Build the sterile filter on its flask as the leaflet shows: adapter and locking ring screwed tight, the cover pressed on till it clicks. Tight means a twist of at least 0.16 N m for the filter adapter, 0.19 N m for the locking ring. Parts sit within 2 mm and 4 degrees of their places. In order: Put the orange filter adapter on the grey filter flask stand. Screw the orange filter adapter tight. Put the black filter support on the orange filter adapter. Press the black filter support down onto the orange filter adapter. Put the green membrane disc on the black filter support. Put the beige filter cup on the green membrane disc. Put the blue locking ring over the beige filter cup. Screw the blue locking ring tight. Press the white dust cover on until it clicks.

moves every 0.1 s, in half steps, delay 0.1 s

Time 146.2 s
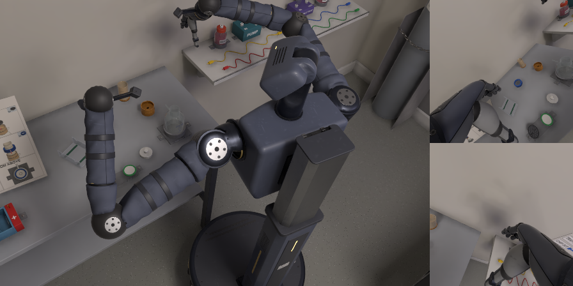C551 R496742569500600500457500590096t515488623i521606624m504606625r487607622l472604602e586713551 L434742459500600500543500410096t515512623i521394624m504394625r487393622l472396602e451747378

hold
B497500506
B488500521
L500498496 B478499539
R499494487 B472499550
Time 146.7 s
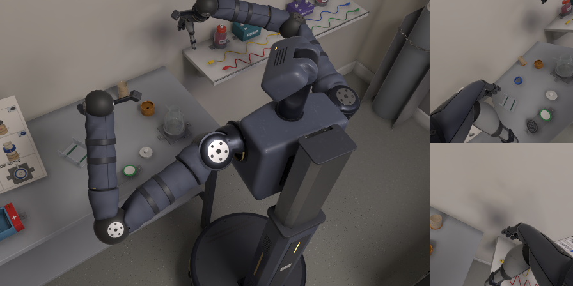C551 R492743564500600499454501589096t515488623i521606624m504606625r487607622l472604602e584713549 L434742452500600499546499411096t515512623i521394624m504394625r487393622l472396602e453747373

L501498487 B473499549
B479499538
L502500510 B489500519
R502506514
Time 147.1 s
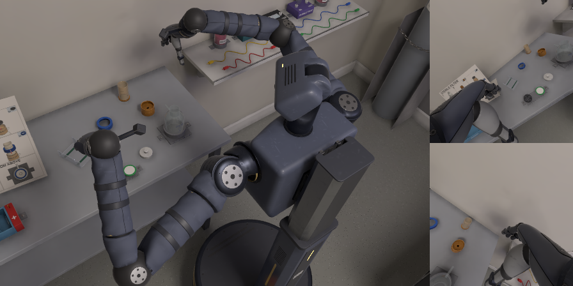C551 R481741540500600501442499582096t515488623i521606624m504606625r487607622l472604602e573713540 L439742421500600501558501418096t515512623i521394624m504394625r487393622l472396602e468747347

hold
L498500505
hold
hold
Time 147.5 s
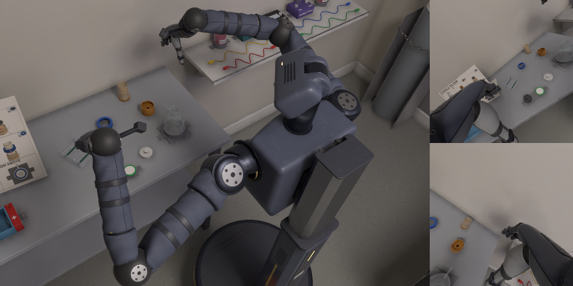C551 R482742542500600500443500582096t515488623i521606624m504606625r487607622l472604602e573713540 L439742424500600500557500418096t515512623i521394624m504394625r487393622l472396602e469747347

L502500499
hold
hold
hold
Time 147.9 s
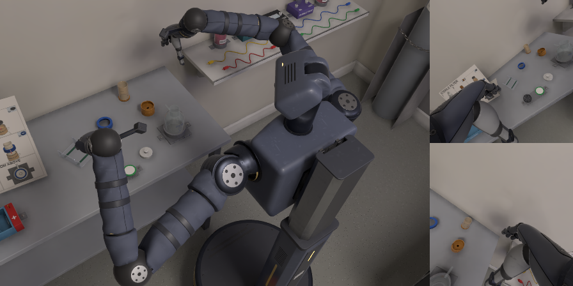C551 R482742542500600500443500582096t515488623i521606624m504606625r487607622l472604602e573713540 L439742424500600500557500418096t515512623i521394624m504394625r487393622l472396602e469747347

hold
Le496508506
Le489516515
Le488520518
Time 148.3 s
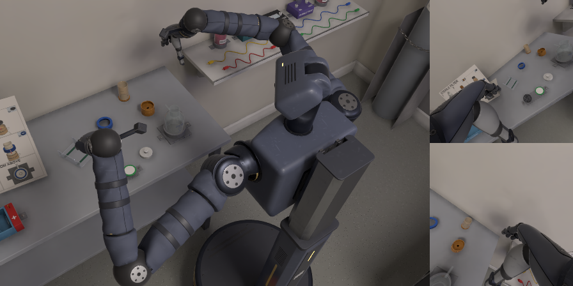C551 R482742542500600500443500582096t515488623i521606624m504606625r487607622l472604602e573712540 L439742423500600500557500418096t515512623i521394624m504394625r487393622l472396602e469747347

Le488520518
Le488520518
Le487520521
Le489520520
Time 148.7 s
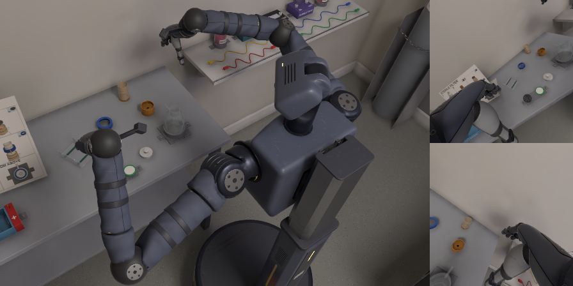C551 R482742542500600500443500582096t515488623i521606624m504606625r487607622l472604602e573713540 L439742423500600500557500418096t515512623i521394624m504394625r487393622l472396602e466752351

Le488518522
Le488520522
R509498501 L500508500500498500500t500497501i500502501m500501500r500503500l500502501
R525494503 L500524500500496500500t500489503i500506502m500503501
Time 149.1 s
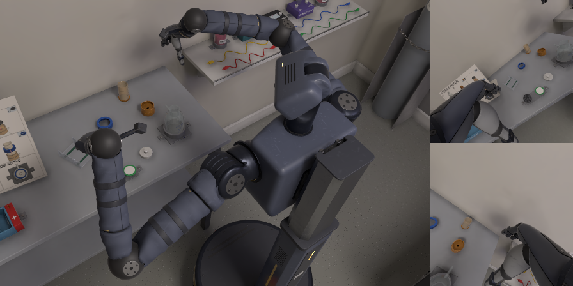C551 R482742542500600500443500582096t515488623i521606624m504606625r487607622l472604602e573713540 L439742424500600500557500418096t515512623i521394624m504394625r487393622l472396602e463756356

R552490507 L498548505500490500500t500495501i500502501m500502500r500502500
R584484509 L495576515501484497500t500501500
R609478514 L489592531508478493500
R623476516 L479596550515472485500
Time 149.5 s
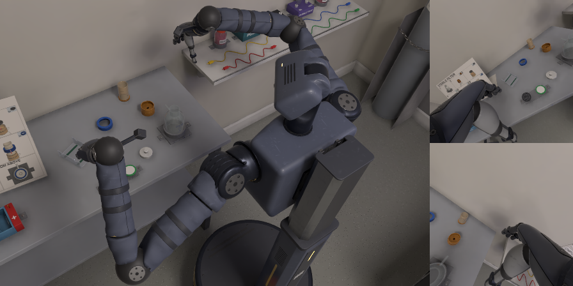C551 R496739543500600500443499582096t515488623i521606624m504606625r487607622l472604602e583712544 L438755426502600501565500424095t515507624i521398625m504396625r488396622l472398603e467763355

R625476514 L473590567525466477500e525546509
R617478512 L472578579535462470500e518546518
R600480513 L472564589542460472500
R580484510 L477552598540458477500
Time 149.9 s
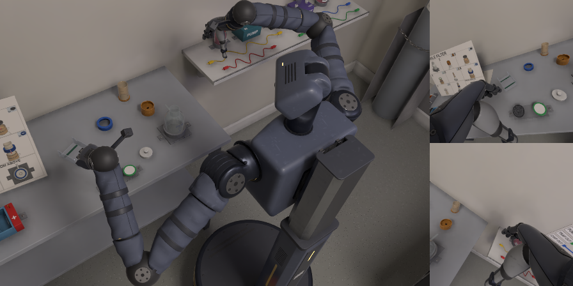C551 R522734547499600500443499582096t515488623i521606624m504606625r487607622l472604602e606712551 L433774442518595524582499443096t515510624i521398625m504396625r488396622l472398603e473773357

R559488506 L487540605531458485500
R536492505 L493528609517456493500
R519496503 L499518604502458499500e438488571
L504512589491466504500e434484587
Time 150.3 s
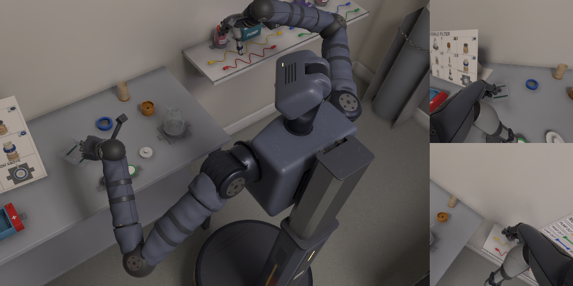C551 R533732548500600500443500582096t515488623i521606624m504606625r487607622l472604602e619712552 L430782465515588546596499471096t515510624i521398625m504396625r488396622l472398603e469777365

L505506576483470507500e439482599
L505504571480470504500e452494615
R502500499 L511504573475470502500e469510645
L516506580470472501500
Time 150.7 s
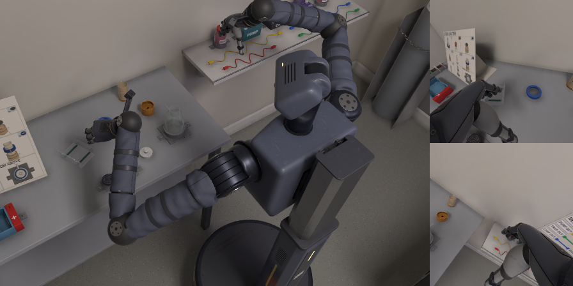C551 R533732548500600500443500582096t515488623i521606624m504606625r487607622l472604602e619712552 L431784482503593536600499494096t515510624i521398625m504396625r488396622l472398603e456775387

L520504580470474501500
L521500567476480499500e485464612
L518500553484484498500e462416565
L513500542487484499500e460398549
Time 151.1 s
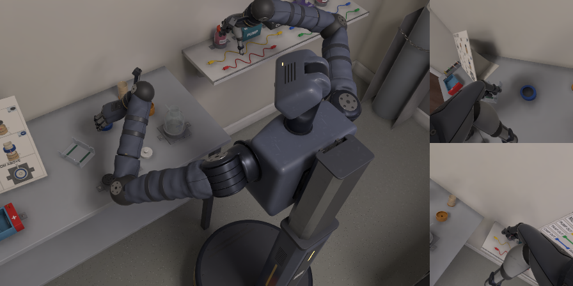C551 R533732548500600500443500582096t515488623i521606624m504606625r487607622l472604602e620712552 L435785497499599516599499512096t515510624i521398625m504396625r487396622l472398603e453774418

L512502540486482497500e473402554
L517504551485480495500e489406574
L530508578484474493500e515412611
L545508598485466495500e545424635
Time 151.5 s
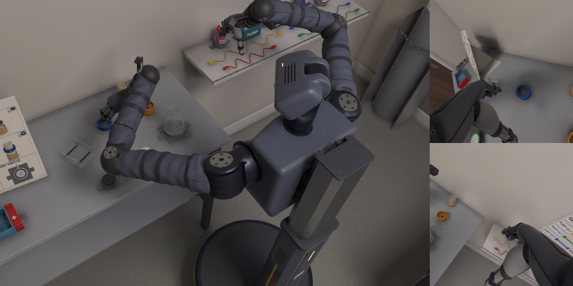C551 R533732548500600500443500582096t515488623i521606624m504606625r487607622l472604602e620712552 L438786507499600505596500527096t515510624i521398625m504396625r487396622l472398603e447752431

L554510601493466499500e564442634
L555514592498470501500e572458613
L550518575500476500500e572472592
L543520558502482499500e565482569
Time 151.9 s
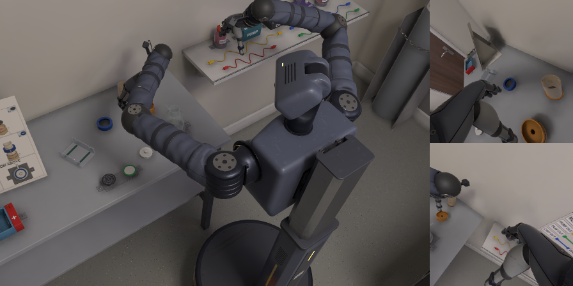C551 R533732548500600500443500582096t515488623i521606624m504606625r487607622l472604602e619713551 L450789528500600499587500549096t515510624i521398625m504396625r487396622l472398603e459739459

L535524542502488499500e552494548
L525524529500492500500e541502531
R500500500 L513522516
L505516507500498500500
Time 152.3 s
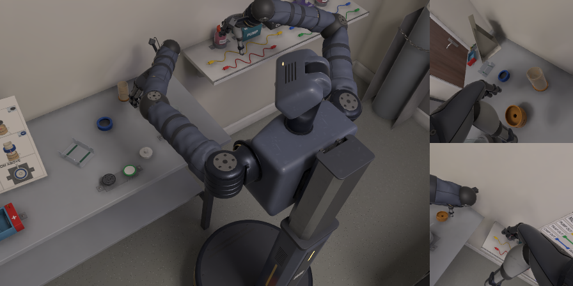C551 R533732548500600500443500582096t515488623i521606624m504606625r487607622l472604602e620712552 L456793537500600500582500557096t515510624i521398625m504396625r487396622l472398603e472737471

L503512501
hold
L500502500
hold
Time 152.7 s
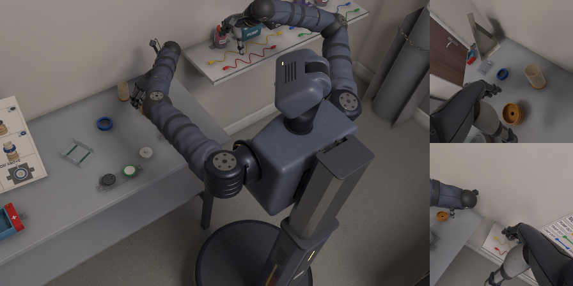C551 R533732548500600500443500582096t515488623i521606624m504606625r487607622l472604602e620712552 L457796537500600500582500557096t515510624i521398625m504396625r487396622l472398603e474738472

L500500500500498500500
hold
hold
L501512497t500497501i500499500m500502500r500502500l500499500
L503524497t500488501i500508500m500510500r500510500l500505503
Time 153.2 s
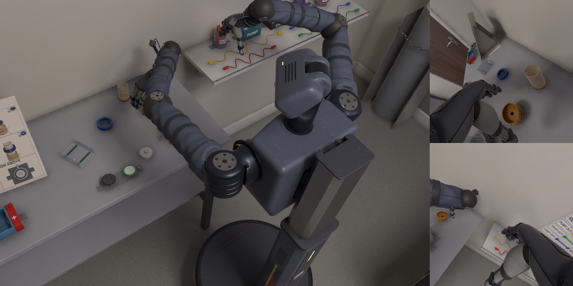C551 R533732548500600500443500582096t515488623i521606624m504606625r487607622l472604602e620712552 L457796537500600500582500558096t515510624i521398625m504396625r487396622l472398603e474739473

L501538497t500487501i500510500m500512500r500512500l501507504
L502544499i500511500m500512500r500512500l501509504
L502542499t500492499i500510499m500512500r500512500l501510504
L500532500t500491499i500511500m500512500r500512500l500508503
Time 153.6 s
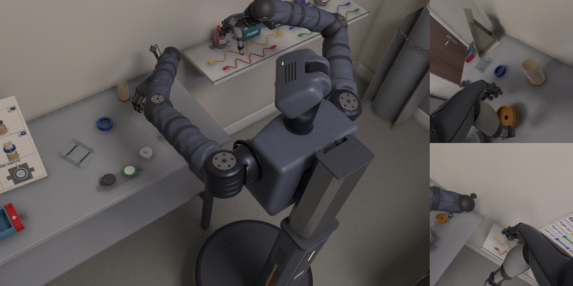C551 R533732548500600500443500582096t515488623i521606624m504606625r487607622l472604602e620712552 L457803537500600500582500558074t515497625i521408626m504407625r488408622l473404607e475743473

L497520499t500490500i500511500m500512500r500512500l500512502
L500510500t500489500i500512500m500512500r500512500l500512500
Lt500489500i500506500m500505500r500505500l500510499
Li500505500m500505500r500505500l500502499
